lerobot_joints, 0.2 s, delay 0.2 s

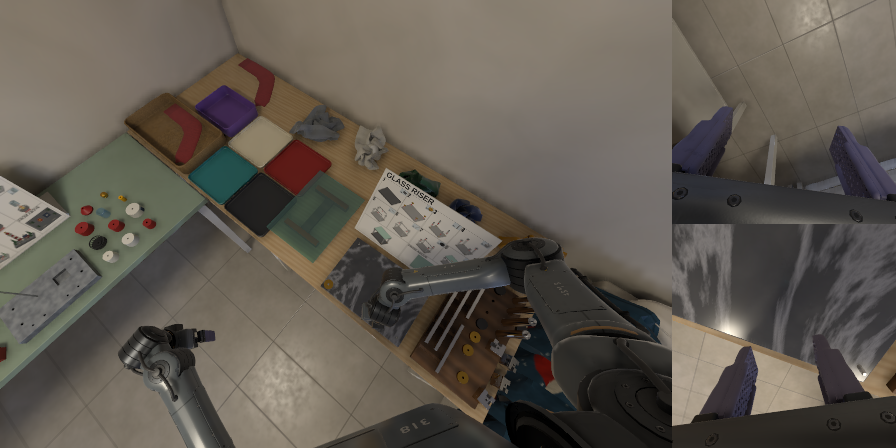R joints 37 37 -99 102 -51 -48 -18, 220 -151 82, 0 0 -100, -37 -93 0, 54. L joints -14 -5 24 108 16 -93 -41, 305 395 162, 0 0 -100, 0 100 0, 94. Torso joints 638. Base. Head -17 68. Camera 215 -17 986, 37 -11 -92, -30 -96 0
{"right_j1.pos": 36.9, "right_j2.pos": 37.4, "right_j3.pos": -98.6, "right_j4.pos": 102.0, "right_j5.pos": -50.6, "right_j6.pos": -47.7, "right_j7.pos": -18.4, "right_grip.pos": 58, "left_j1.pos": -13.9, "left_j2.pos": -5.4, "left_j3.pos": 23.9, "left_j4.pos": 107.6, "left_j5.pos": 16.3, "left_j6.pos": -92.9, "left_j7.pos": -40.7, "left_grip.pos": 100, "t1.pos": 637.5, "forward.pos": 0.0, "left.pos": 0.0, "turn_left.pos": 0.0, "pan.pos": -17.2, "tilt.pos": 67.5}

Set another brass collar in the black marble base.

{"right_j1.pos": 32.4, "right_j2.pos": 53.0, "right_j3.pos": -108.3, "right_j4.pos": 113.9, "right_j5.pos": -29.4, "right_j6.pos": -52.2, "right_j7.pos": -26.6, "right_grip.pos": 58, "left_j1.pos": -13.9, "left_j2.pos": -5.4, "left_j3.pos": 23.8, "left_j4.pos": 107.7, "left_j5.pos": 16.3, "left_j6.pos": -92.9, "left_j7.pos": -40.7, "left_grip.pos": 100, "t1.pos": 637.2, "forward.pos": 0.0, "left.pos": 0.1, "turn_left.pos": 0.0, "pan.pos": -17.2, "tilt.pos": 67.5}
